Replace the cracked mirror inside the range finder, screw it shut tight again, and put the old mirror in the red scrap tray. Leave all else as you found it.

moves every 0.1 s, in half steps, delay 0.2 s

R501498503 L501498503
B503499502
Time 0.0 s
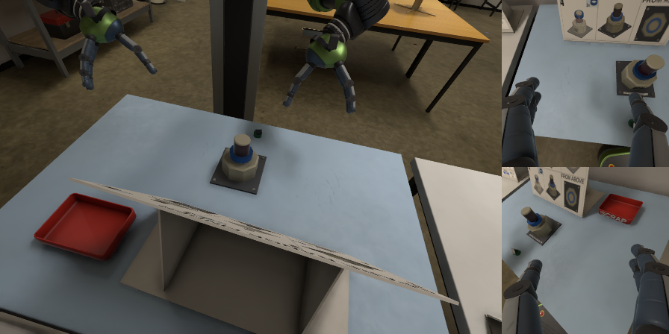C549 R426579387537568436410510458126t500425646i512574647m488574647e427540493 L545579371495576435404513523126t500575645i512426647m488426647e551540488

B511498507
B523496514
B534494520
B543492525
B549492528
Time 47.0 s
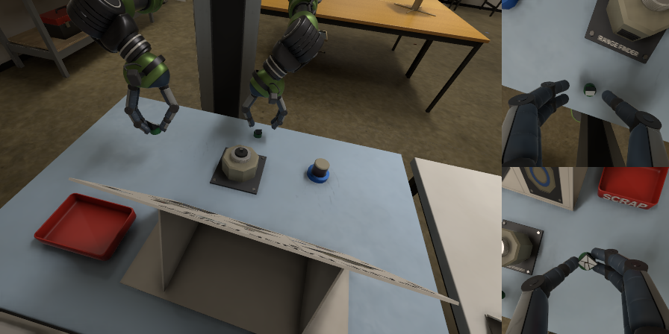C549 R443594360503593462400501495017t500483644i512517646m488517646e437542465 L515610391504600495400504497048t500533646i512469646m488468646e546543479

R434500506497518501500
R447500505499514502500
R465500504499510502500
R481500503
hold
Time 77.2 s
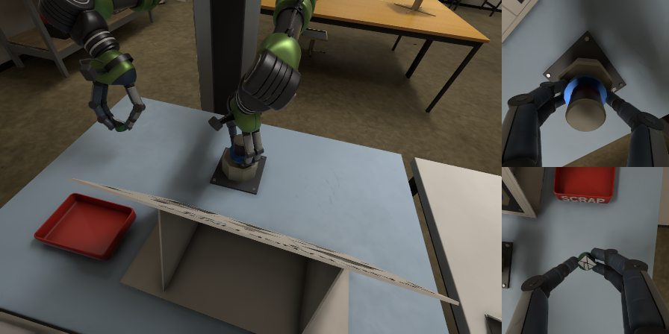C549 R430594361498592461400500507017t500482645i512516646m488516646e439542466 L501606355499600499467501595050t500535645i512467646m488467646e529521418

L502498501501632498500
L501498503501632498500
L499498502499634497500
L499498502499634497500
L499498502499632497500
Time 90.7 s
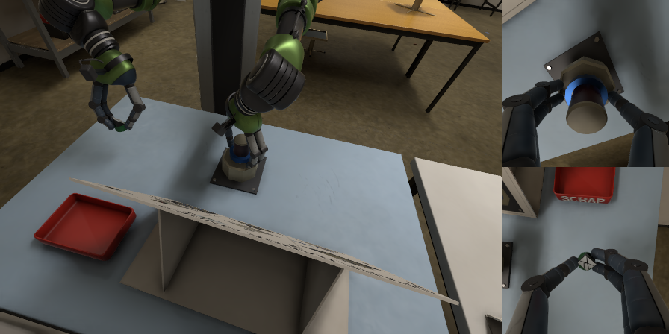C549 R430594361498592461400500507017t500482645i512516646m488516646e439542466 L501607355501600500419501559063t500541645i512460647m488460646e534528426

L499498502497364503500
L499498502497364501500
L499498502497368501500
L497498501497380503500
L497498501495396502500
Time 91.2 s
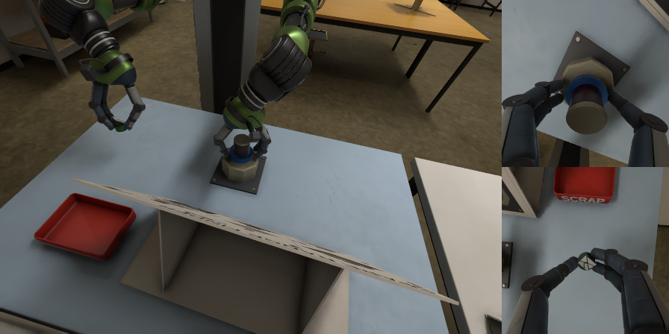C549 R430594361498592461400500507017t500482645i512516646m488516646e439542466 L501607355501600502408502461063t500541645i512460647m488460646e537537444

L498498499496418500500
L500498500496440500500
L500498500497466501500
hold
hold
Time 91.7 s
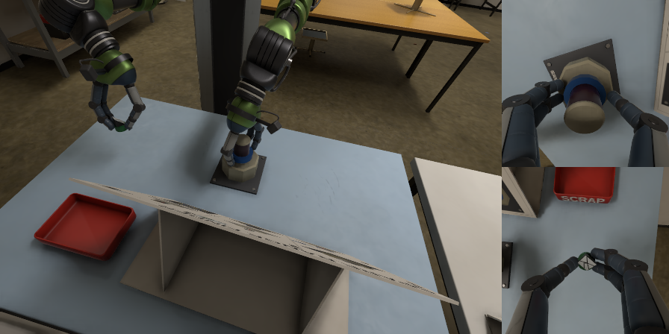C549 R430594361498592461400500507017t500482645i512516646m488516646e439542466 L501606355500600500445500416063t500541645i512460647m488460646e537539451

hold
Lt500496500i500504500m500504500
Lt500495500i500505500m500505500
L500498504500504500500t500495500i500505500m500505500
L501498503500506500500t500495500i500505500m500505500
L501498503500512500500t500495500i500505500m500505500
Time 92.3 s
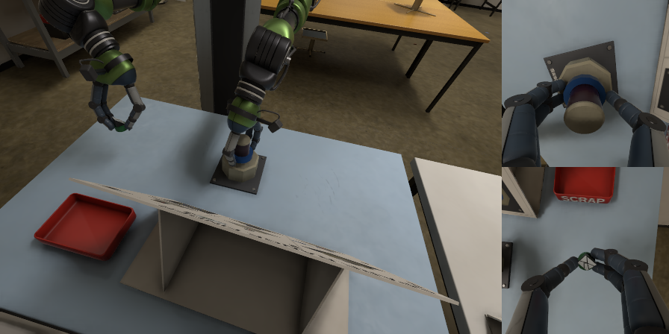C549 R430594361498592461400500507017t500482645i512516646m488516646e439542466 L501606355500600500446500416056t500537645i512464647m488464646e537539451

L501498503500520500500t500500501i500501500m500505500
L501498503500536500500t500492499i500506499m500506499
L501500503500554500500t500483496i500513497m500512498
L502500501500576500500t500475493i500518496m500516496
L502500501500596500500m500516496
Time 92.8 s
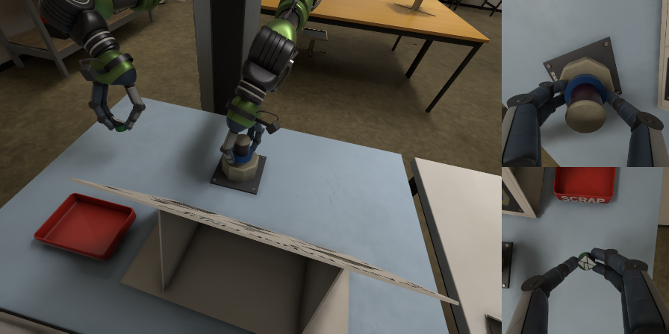C549 R430594361498592461400500507017t500482645i512516646m488516646e439542466 L501607355500600500426500432051t500535645i512467646m488467646e538539450

L502498501500614500500t500476493i500519496m500518496
L502498501500628500500
L502498501502634501500
L502498501502634501500
L502498501502624501500
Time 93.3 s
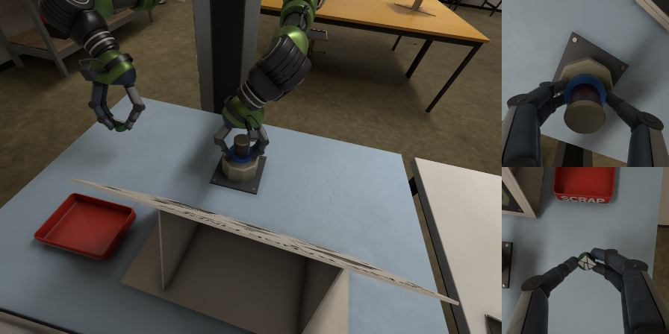C549 R430594361498592461400500507017t500482645i512516646m488516646e439542466 L501607355501600499400501505050t500534645i512467646m488468646e537534437

L502498501502610501500
L502498501502590501500
L502498501502574501500
L502498501502560501500
L502498501501550498500
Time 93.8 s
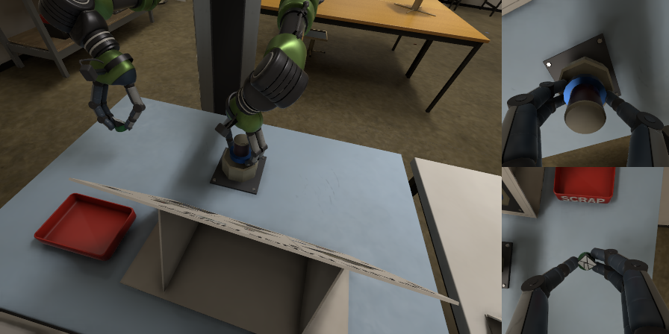C549 R430594361498592461400500507017t500482645i512516646m488516646e439542466 L501607355500600500434500575050t500534645i512467646m488468646e533526423

L500498500501546498500
L500498500501544498500
L500498500500544500500
L500498500500542500500
L500498500500542500500
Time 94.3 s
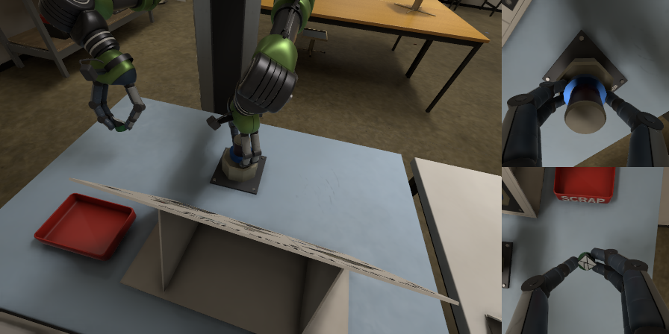C549 R430594361498592461400500507017t500482645i512516646m488516646e439542466 L501607355500600500468500595050t500534645i512467646m488468646e529521417

L500498500501542498500
L500498500501544498500
L500498500500544500500
L500498500500544500500
L500498500500542500500
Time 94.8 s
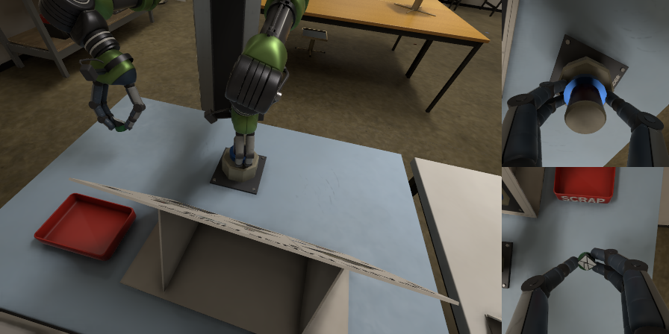C549 R430594361498592461400500507017t500482645i512516646m488516646e439542466 L501607355500600500497500600050t500534645i512467646m488468646e526517413

L500498500499542497500
L500496500499542497500
L500496500498544499500
L500498500500544500500
L500498500500544500500
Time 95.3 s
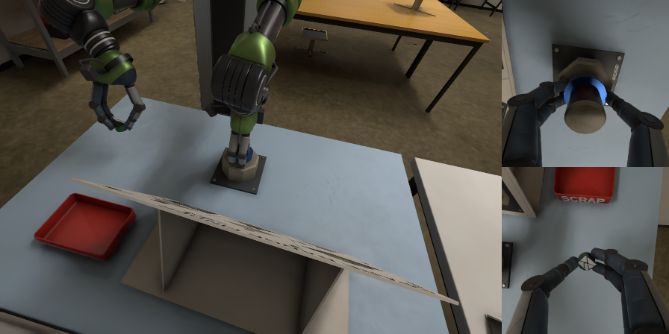C549 R430594361498592461400500507017t500482645i512516646m488516646e439542466 L501607355500600500528500596050t500534645i512467646m488468646e523516413

L499496502501544498500
L499496502499544497500
L499498502498544499500
L499498502498536499500
L501498503500498500500
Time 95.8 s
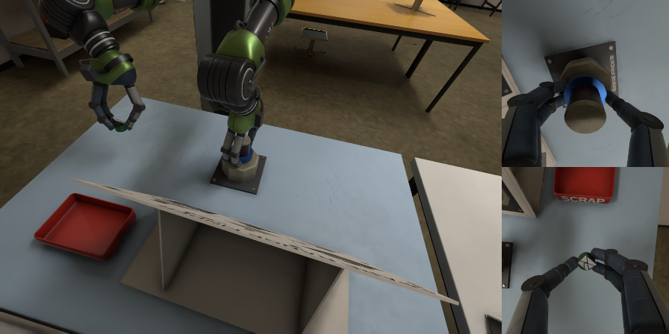C549 R430594361498592461400500507017t500482645i512516646m488516646e439542466 L501607355500600500557500582050t500534645i512466646m488468646e521517414

hold
hold
hold
hold
R498478484497500501500 Lt500479494i500518496m500516496
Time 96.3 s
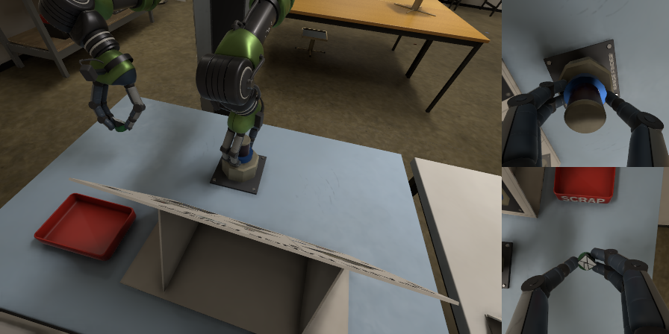C549 R430594361498592461400500507017t500482645i512516646m488516646e439542466 L501607355499600500556500583050t500534645i512466646m488468646e521516414

R497458463496500500500 Lt500490498i500508499m500507499
R493438433494502499500 Lt500501500i500499500m500499500
R490436410 L501498503500496500500t500502500i500498500m500498500
R488452390496502500500 L500498504500490500500t500503500i500497500m500497500
R487476378 L501498503500480500500t500503500i500496500m500497500
R487514378502502501500 L501498503500458500500t500509500i500491500m500489500
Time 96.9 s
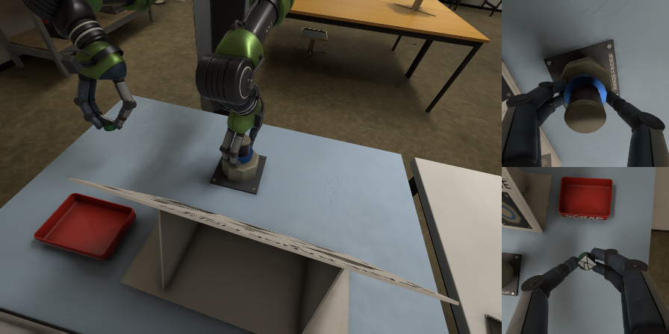C549 R429584348497591459400501508017t500482645i512516646m488516646e435543453 L501607355499600500555500583054t500537645i512464647m488466646e521516414

R487544387504502500500 L504498502500438500500t500517500i500484500m500482500
R489566403507502499500 L503498503500418500500t500514500m500485500
R492574420507500499500 L503498503500406500500
R493570438507500499500 L503498503500400500500
R494564454506500501500 L502498505500398500500
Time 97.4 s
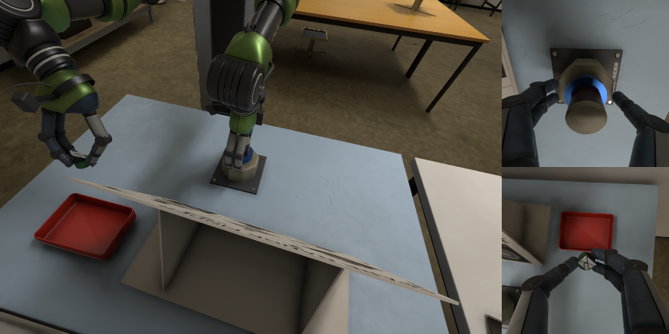C549 R425593321497593462400501509017t500482645i512516646m488516646e430538428 L501607355500600500510500600087t500553645i512449647m488448647e525517414

R495552467504500500500 L503498503500398500500
R497540477504500502500 L502498505502400501500
R499522487 L505498504501408503500
L502494505499424502500
L503472503499452502500
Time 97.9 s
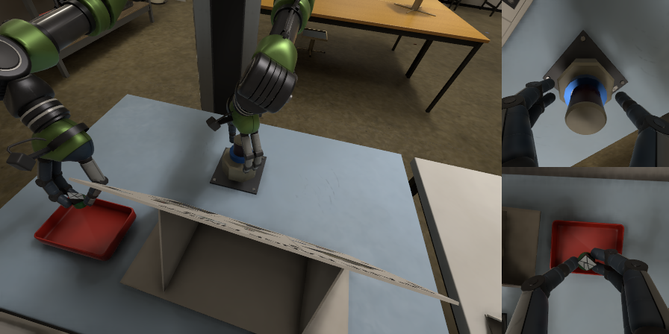C549 R424605313497594466400500509017t500482645i512516646m488516646e427533416 L501607355500600500438500579089t500554645i512448647m488448646e532525422

L503444503500476500500
L506414505497492501500
L514400508495494502500
L536418518489484504500
L558450526484474506500
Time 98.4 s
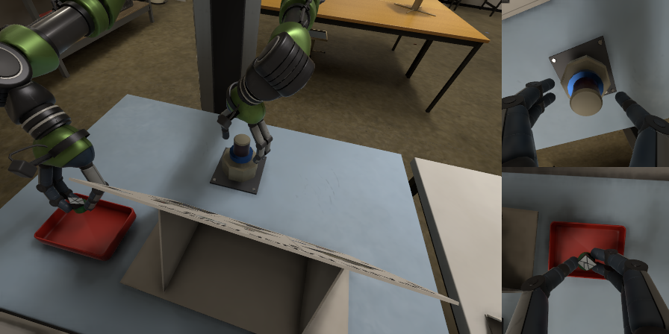C549 R424605313497594466400500509017t500482645i512516646m488516646e427533416 L502596355499600499422500563089t500554645i512448647m488448646e535530430

L577478534479466508500
L582490537476464509500
L582496537474464508500
L580498536474464508500
L579498535474464508500
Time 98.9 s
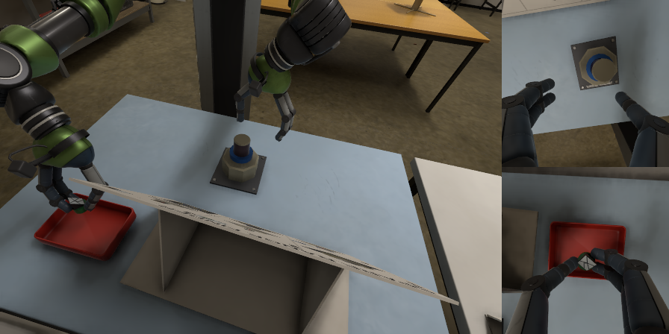C549 R424605313497594466400500509017t500482645i512516646m488516646e427533416 L517587361495598483409503542089t500554645i512448647m488448646e543539450

L577498534474464508500
L572498534476464509500
R501498503 L567498532479468508500
L558498526482474505500
L546498520485478504500
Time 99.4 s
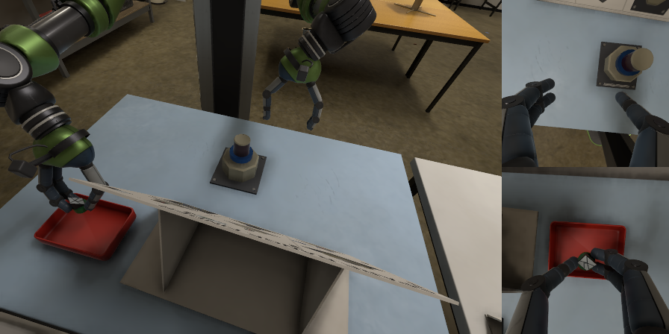C549 R424605313497594466400500509017t500482645i512516646m488516646e427533416 L533587368496593464401502516089t500554645i512448647m488448646e545543471

L527498512
hold
hold
L501500503
hold
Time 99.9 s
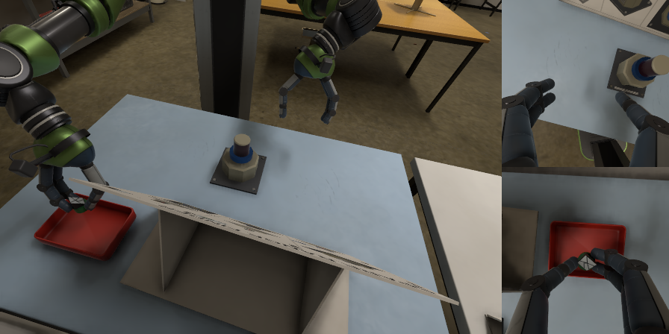C549 R424605313497594466400500509017t500482645i512516646m488516646e427533416 L539586370498591458400500506089t500554645i512448647m488448646e545543478

hold
hold
R501498503
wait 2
R504518502
R505536502
R505548502
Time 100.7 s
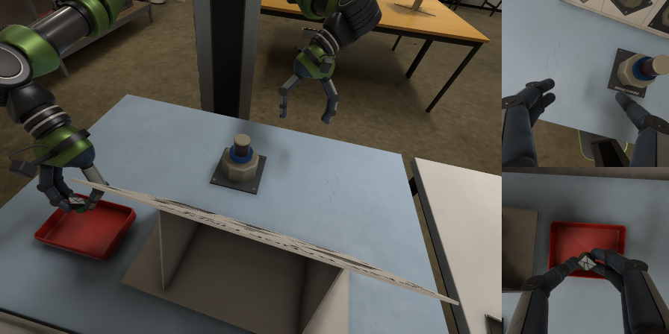C549 R424605313497594466400500509017t500482645i512516646m488516646e427533415 L539587370498591458400500506089t500554645i512448647m488448646e545543478

R502546501
R501540503
R500534504
R501526503
R501520503
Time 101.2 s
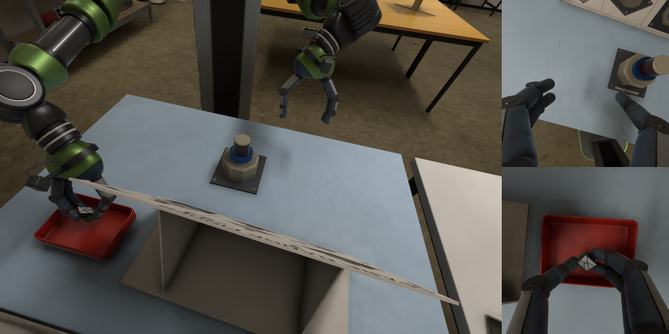C549 R425616313497594466400500509017t500482645i512516646m488516646e427531412 L539587370498591458400500506089t500554645i512448647m488448646e545543478

hold
R501504503
hold
hold
Rt500508497i500493498m500492497
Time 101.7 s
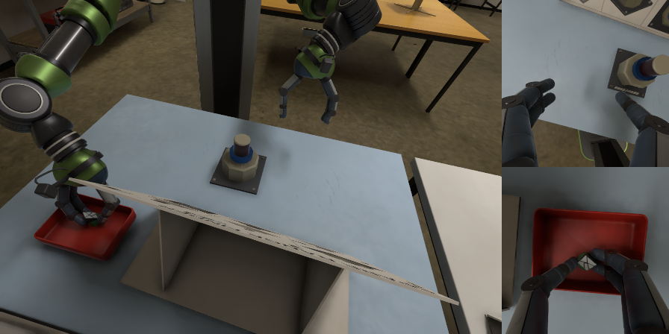C549 R425619313497594466400500509017t500482645i512516646m488516646e426530410 L539587370498591458400500506089t500554645i512448647m488448646e545543478

Rt500503499i500498499m500497499
R499498502500498500500t500499500i500501500m500501500
Rt500498500i500502500m500502500
Rt500497500i500503500m500504500
R501496503t500496500i500504500m500505500
R501480503t500488500i500512500m500515500
R501458503i500512500m500514500
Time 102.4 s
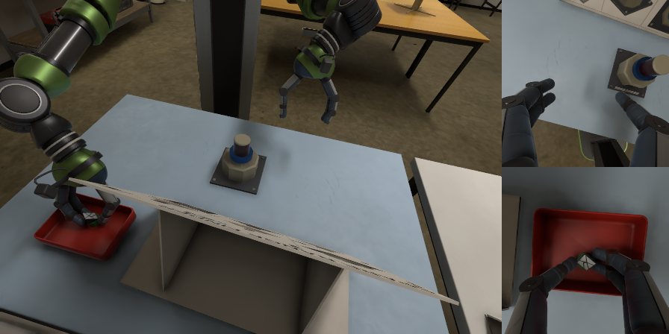C549 R425618313497594466400500508024t500479645i512520646m488520646e426530410 L539587370498591458400500506089t500554645i512448647m488448646e545543478

R502432505500502500500t500491500m500509500
R502416516498502499500
R505412544
R507418573496500500500
R509428598494500499500
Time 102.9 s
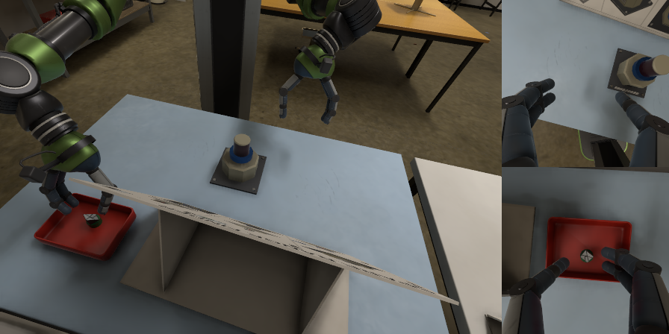C549 R425603317497594465400500509047t500467645i512532646m488532646e428535419 L539587370498591458400500506089t500554645i512448647m488448646e545543478

R510434610493500501500
R510440610493498501500
R510448601
R507458582496498500500
R506466564
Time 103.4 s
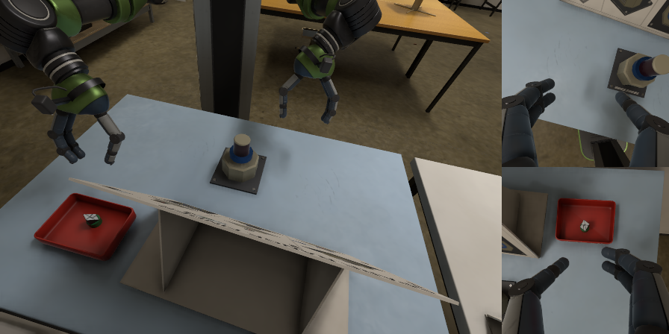C549 R427589339497592460400500508048t500467645i512532646m488532646e433542444 L539587371498591458400500506089t500554645i512448647m488448646e545543478

R504478539498500499500
hold
R499498506
hold
hold
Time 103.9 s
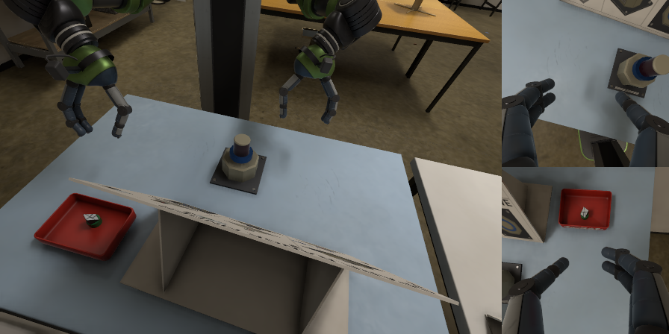C549 R428586345497591459400500508048t500467645i512532646m488532646e435542452 L539587370498591458400500506089t500554645i512448647m488448646e545543478

hold
hold
hold
hold
hold
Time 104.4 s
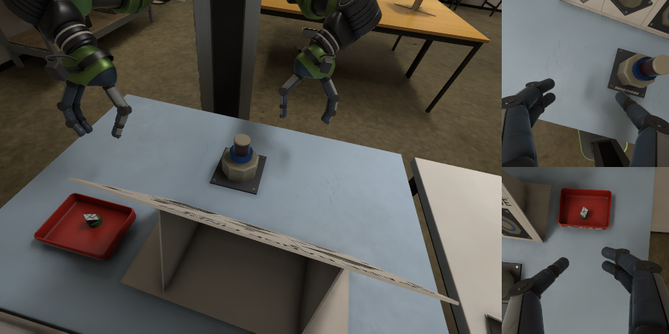C549 R428586345497591459400500508048t500467645i512532646m488532646e435542452 L539587370498591458400500506089t500554645i512448647m488448646e545543478

hold
hold
hold
hold
hold
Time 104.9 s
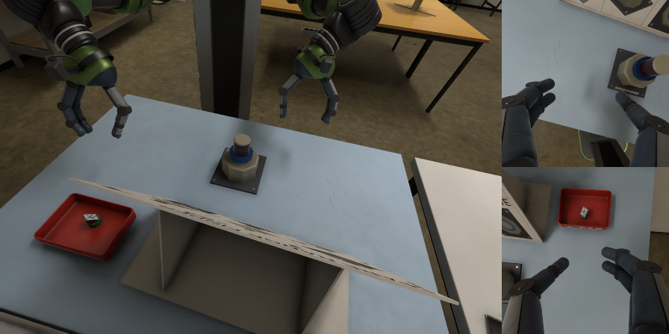C549 R428586345497591459400500508048t500467645i512532646m488532646e435542452 L539587370498591458400500506089t500554645i512448647m488448646e545543478

done
